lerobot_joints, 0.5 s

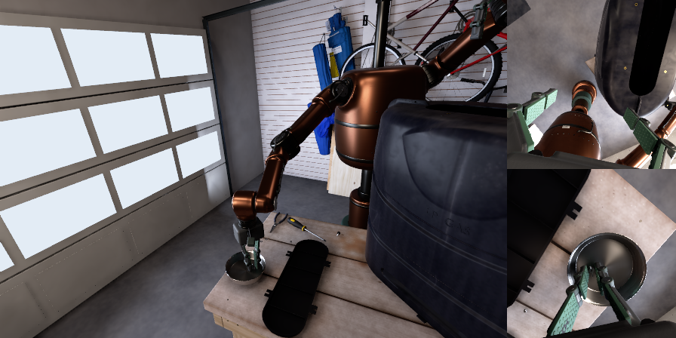R joints 24 58 -13 45 62 -79 -37, 438 -777 986, 0 1 -100, 21 -98 -1, 17. L joints 126 34 -66 67 123 -115 72, 510 -16 1671, 0 0 -100, 0 -100 0, 138. Torso joints 678. Camera 1146 -848 1656, -91 14 -38, 19 98 -10
{"right_j1.pos": 23.9, "right_j2.pos": 57.9, "right_j3.pos": -13.2, "right_j4.pos": 44.7, "right_j5.pos": 61.7, "right_j6.pos": -78.9, "right_j7.pos": -37.3, "right_grip.pos": 12, "left_j1.pos": 125.7, "left_j2.pos": 33.7, "left_j3.pos": -65.8, "left_j4.pos": 67.2, "left_j5.pos": 122.9, "left_j6.pos": -115.3, "left_j7.pos": 72.3, "left_grip.pos": 100, "t1.pos": 678.4}

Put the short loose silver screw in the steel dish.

{"right_j1.pos": 23.1, "right_j2.pos": 58.6, "right_j3.pos": -12.6, "right_j4.pos": 46.7, "right_j5.pos": 61.8, "right_j6.pos": -79.8, "right_j7.pos": -36.4, "right_grip.pos": 15, "left_j1.pos": 125.7, "left_j2.pos": 33.8, "left_j3.pos": -65.8, "left_j4.pos": 67.3, "left_j5.pos": 122.9, "left_j6.pos": -115.3, "left_j7.pos": 72.3, "left_grip.pos": 100, "t1.pos": 678.5}
